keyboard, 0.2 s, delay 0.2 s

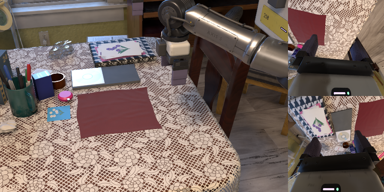R -32 472 1242, 0 100 0, 21 0 -98, 94. L 84 489 806, 0 100 0, 21 0 -98, 94. Base. Camera 1471, 0 58 81, 100 -1 0

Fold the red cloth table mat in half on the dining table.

B 40 1 0.0
